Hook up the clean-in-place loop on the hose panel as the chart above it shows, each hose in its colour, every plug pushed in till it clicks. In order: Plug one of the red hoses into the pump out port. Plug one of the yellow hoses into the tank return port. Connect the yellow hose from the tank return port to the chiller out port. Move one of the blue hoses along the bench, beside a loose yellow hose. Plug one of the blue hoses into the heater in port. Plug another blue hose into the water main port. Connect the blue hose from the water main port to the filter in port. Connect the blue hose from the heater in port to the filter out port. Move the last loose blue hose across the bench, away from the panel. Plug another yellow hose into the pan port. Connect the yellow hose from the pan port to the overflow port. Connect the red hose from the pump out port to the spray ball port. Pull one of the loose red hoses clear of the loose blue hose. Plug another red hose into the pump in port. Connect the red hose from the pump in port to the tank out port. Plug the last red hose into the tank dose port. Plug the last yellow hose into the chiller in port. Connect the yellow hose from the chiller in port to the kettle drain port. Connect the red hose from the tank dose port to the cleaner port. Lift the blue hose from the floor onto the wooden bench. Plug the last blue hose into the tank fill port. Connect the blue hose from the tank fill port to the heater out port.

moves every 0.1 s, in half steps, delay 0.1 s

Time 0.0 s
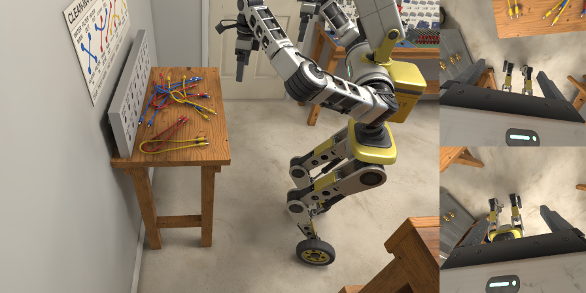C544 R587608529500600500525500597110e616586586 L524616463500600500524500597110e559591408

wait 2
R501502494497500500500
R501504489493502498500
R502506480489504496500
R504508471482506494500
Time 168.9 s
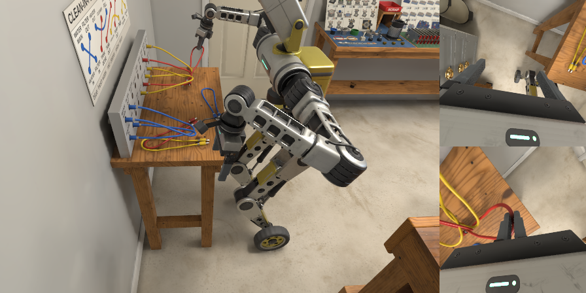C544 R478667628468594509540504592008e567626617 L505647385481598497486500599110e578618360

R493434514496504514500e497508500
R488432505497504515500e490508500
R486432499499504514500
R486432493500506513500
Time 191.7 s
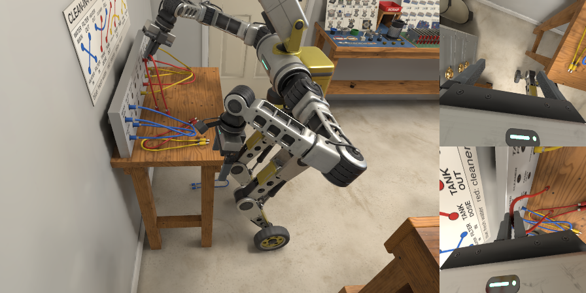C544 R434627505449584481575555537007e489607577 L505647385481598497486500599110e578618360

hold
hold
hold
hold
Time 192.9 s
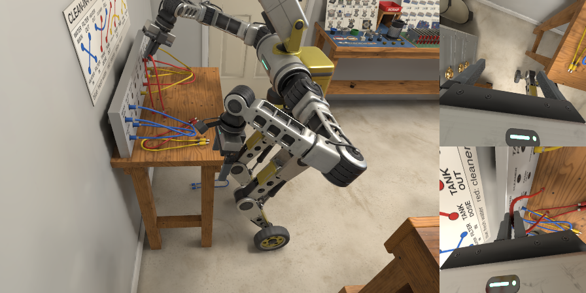C544 R434627505449584481575555537007e489607577 L505647385481598497486500599110e578618360

hold
hold
hold
hold
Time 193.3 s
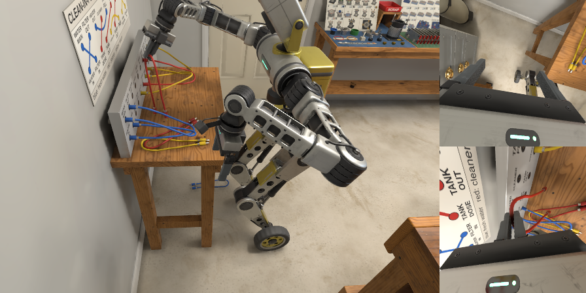C544 R434627505449584481575555537007e489607577 L505647385481598497486500599110e578618360

hold
hold
hold
hold
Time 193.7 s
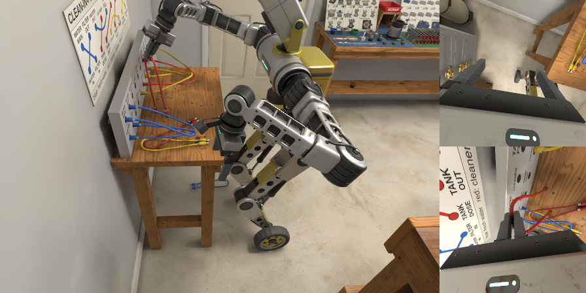C544 R434627505449584481575555537007e489607577 L505647385481598497486500599110e578618360

hold
hold
hold
hold
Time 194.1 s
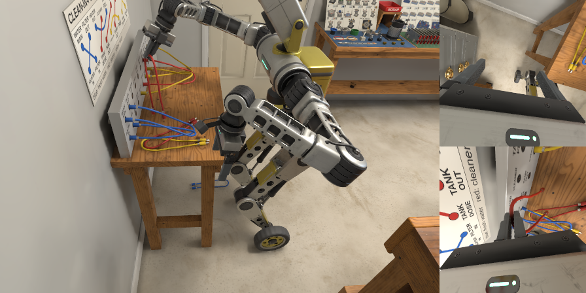C544 R434627505449584481575555537007e489607577 L505647385481598497486500599110e578618360

hold
hold
hold
hold
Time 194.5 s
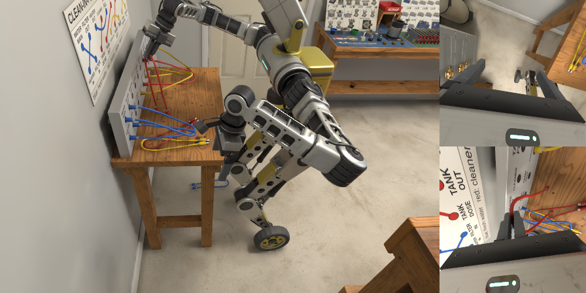C544 R434627505449584481575555537007e489607577 L505647385481598497486500599110e578618360

hold
hold
hold
hold
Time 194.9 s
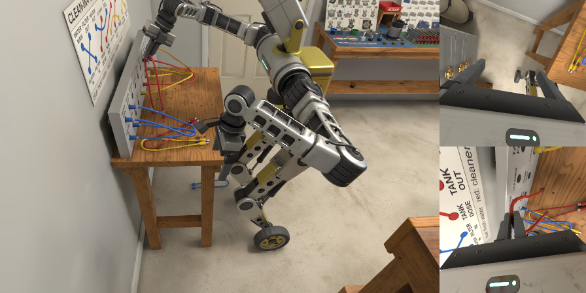C544 R434627505449584481575555537007e489607577 L505647385481598497486500599110e578618360

hold
hold
hold
hold
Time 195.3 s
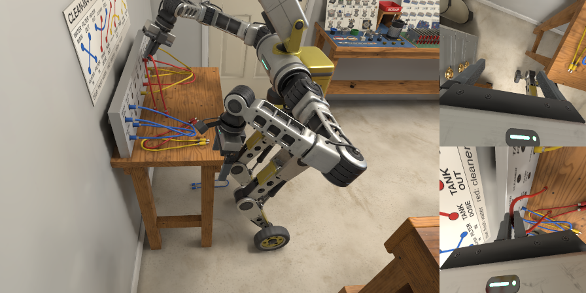C544 R434627505449584481575555537007e489607577 L505647385481598497486500599110e578618360

hold
hold
hold
hold
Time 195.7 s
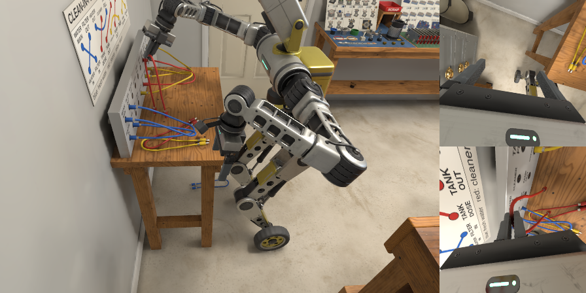C544 R434627505449584481575555537007e489607577 L505647385481598497486500599110e578618360

hold
hold
hold
hold
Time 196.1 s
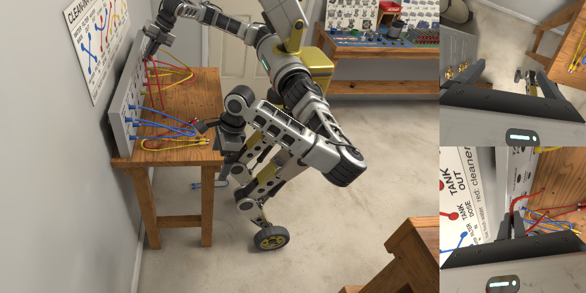C544 R434627505449584481575555537007e489607577 L505647385481598497486500599110e578618360

hold
hold
hold
hold
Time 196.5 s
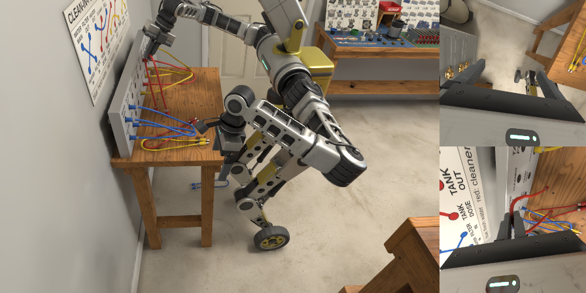C544 R434627505449584481575555537007e489607577 L505647385481598497486500599110e578618360

hold
hold
hold
hold
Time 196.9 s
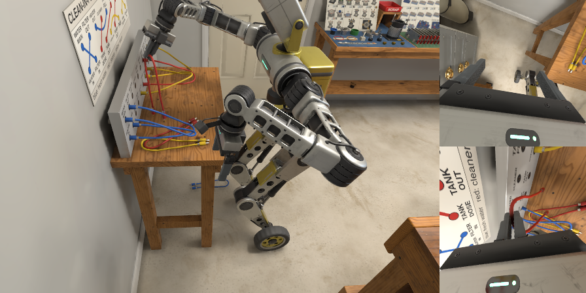C544 R434627505449584481575555537007e489607577 L505647385481598497486500599110e578618360

hold
hold
hold
hold
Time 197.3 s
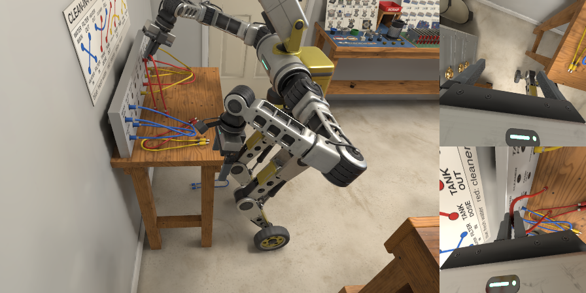C544 R434627505449584481575555537007e489607577 L505647385481598497486500599110e578618360

hold
hold
hold
hold
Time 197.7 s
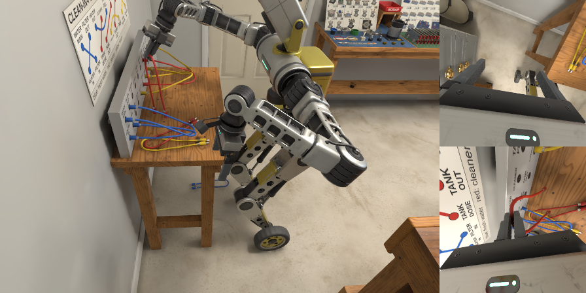C544 R434627505449584481575555537007e489607577 L505647385481598497486500599110e578618360

hold
R507496499503484500500e506496511
R513492497507468502500
R516492497507462505500
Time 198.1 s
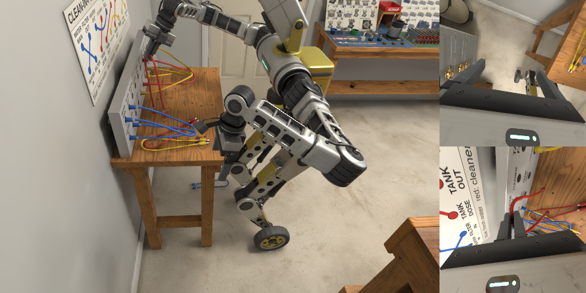C544 R435627505450584478572554543007e490607579 L505647385481598497486500599110e578618360

R517492496507460505500
R517492496507458505500
R517490496507458505500
R519490498508458506500
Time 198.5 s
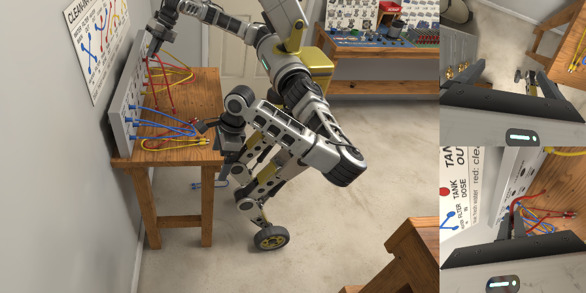C544 R438625504455583468553554565007e492608582 L505647385481598497486500599110e578618360

R520490499508458506500
R519492498505458506500
R517494496505456506500e506502511
R519494498507456505500
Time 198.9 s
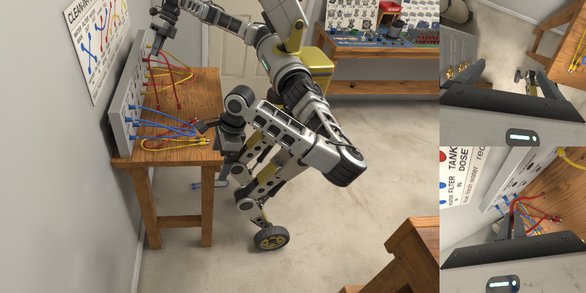C544 R443623504462583459527552581007e493609584 L505647385481598497486500599110e578618360

R520494499508456506500
R518498500508456506500
R520500502508456506500
R520500502508456506500
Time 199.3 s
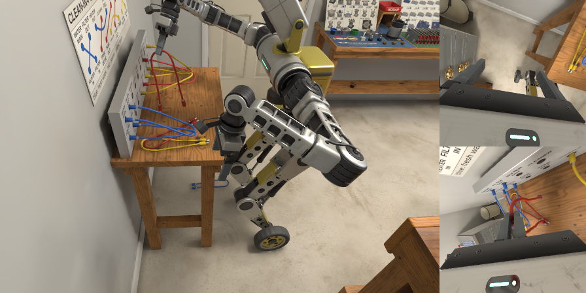C544 R447622503473584453496548588007e493610585 L505647385481598497486500599110e578618360

R520500502508456506500
R518502503509456508500
R517502504509454508500
R515502503509454508500
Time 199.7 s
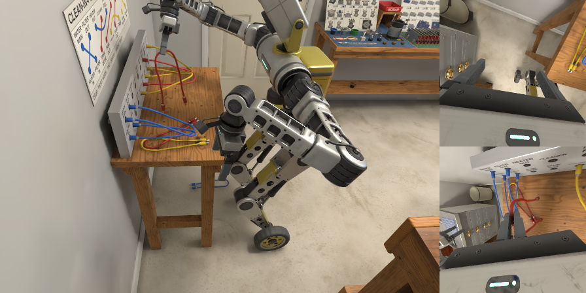C544 R451623504484586451464541584007e492611584 L505647385481598497486500599110e578618360

R515504503510454510500e496496493
R517506502510454510500
R517504504509454511500
R515504506509454511500
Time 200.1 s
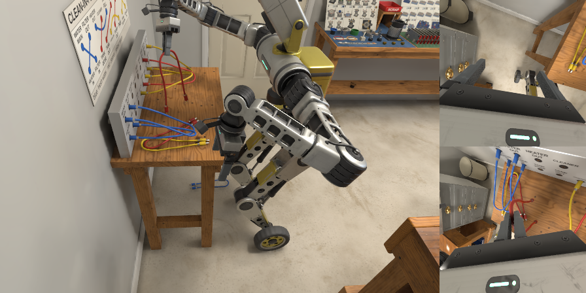C544 R454623505495589454435532569007e491611582 L505647385481598497486500599110e578618360

R514504504509454511500
R514504504509454514500
R515506506509454514500
R514508507509454514500
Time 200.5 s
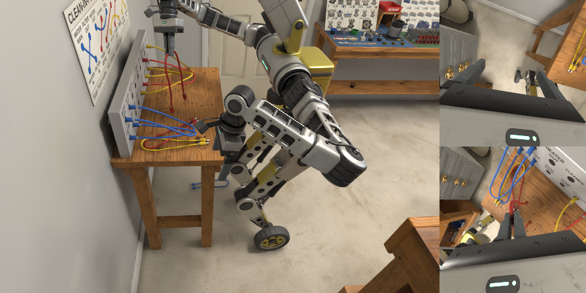C544 R457624506502591459413521544007e490611580 L505647385481598497486500599110e578618360

R512510505507454515500
R511508504506452516500e500500500
R512506505506454516500e500498500
R512506505504454515500
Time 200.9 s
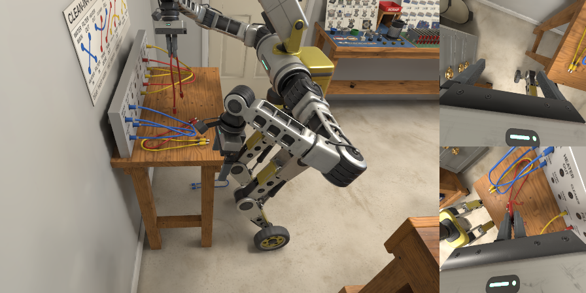C544 R460626507505594465401509511007e489612579 L505647385481598497486500599110e578618360

R509508505503454516500
R508506504501456517500
R508504504500462516500
R507502502499476508500
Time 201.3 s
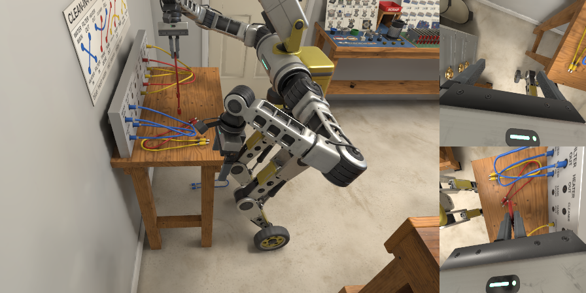C544 R462628508504595468402497478007e489613579 L505647385481598497486500599110e578618360

hold
R500500500
hold
hold
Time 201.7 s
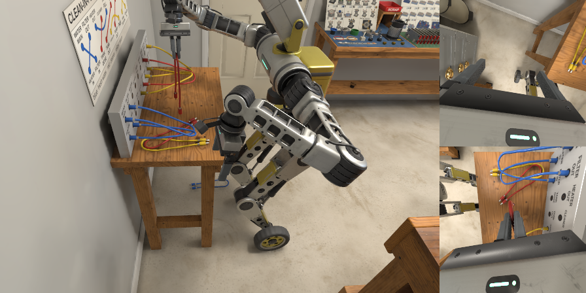C544 R463628508504595468404495471007e490614580 L505647385481598497486500599110e578618360

hold
hold
hold
hold
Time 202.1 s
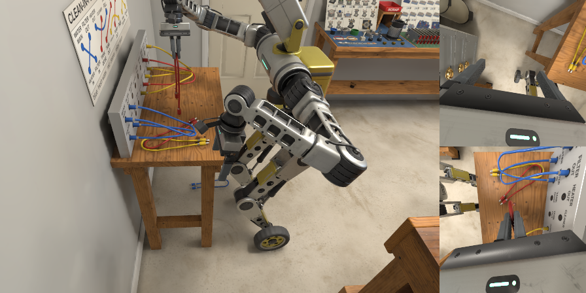C544 R463628508504595468404495472007e490614580 L505647385481598497486500599110e578618360

hold
hold
hold
hold
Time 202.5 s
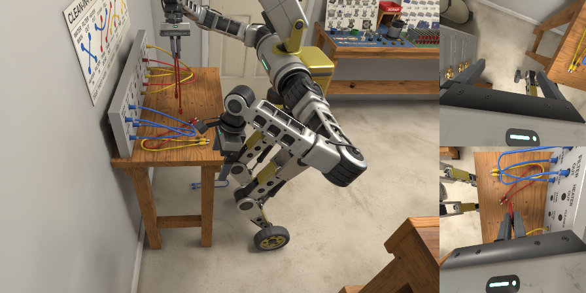C544 R463628508504595468404495472007e490614580 L505647385481598497486500599110e578618360

hold
hold
hold
hold
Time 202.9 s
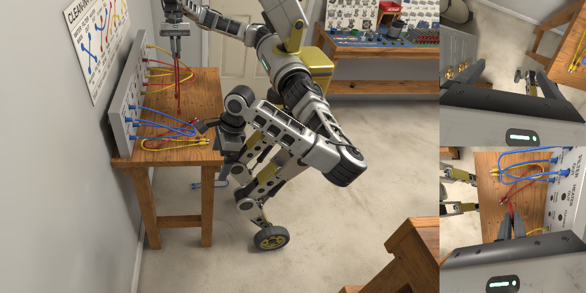C544 R463628508504595468404495472007e490614580 L505647385481598497486500599110e578618360

hold
hold
hold
hold
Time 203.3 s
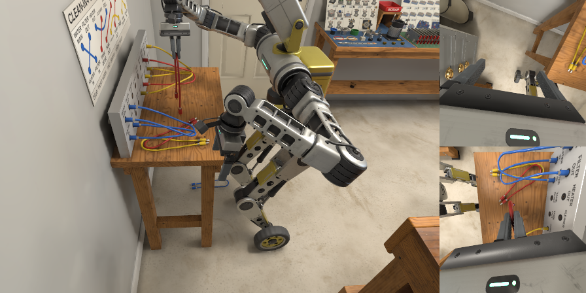C544 R463628508504595468404495472007e490614580 L505647385481598497486500599110e578618360

hold
hold
hold
hold
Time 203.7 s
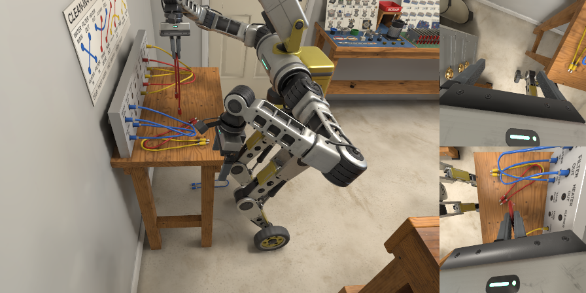C544 R463628508504595468404495472007e490614580 L505647385481598497486500599110e578618360

hold
hold
hold
hold
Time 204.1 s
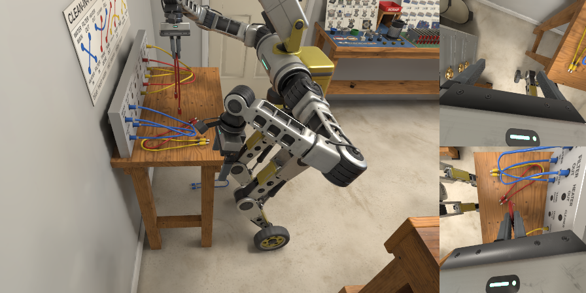C544 R463628508504595468404495472007e490614580 L505647385481598497486500599110e578618360

hold
hold
R478502492
R455502486500500503500
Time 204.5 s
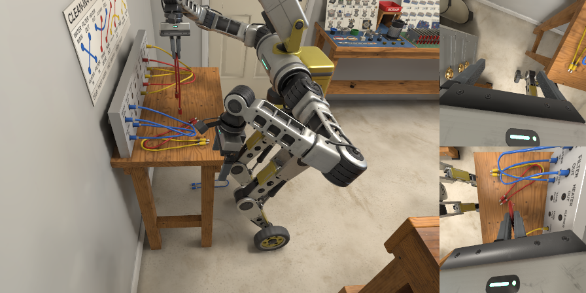C544 R462628508504595468404495472007e489613578 L505647385481598497486500599110e578618360

R441504481
R439506483498500504500
R442504486e491492474
R445502486497500503500
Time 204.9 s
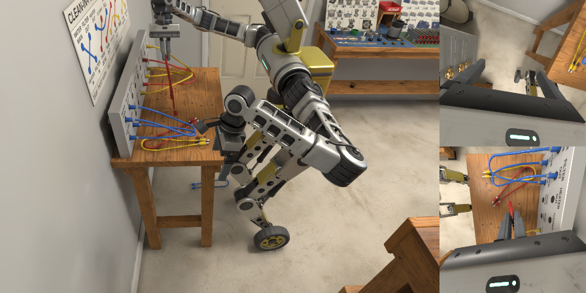C544 R450629504503595468404493471007e486612571 L505647385481598497486500599110e578618360

R443500487497500503500
R442502486498500504500
R443504487498500504500
R450510489498500504500
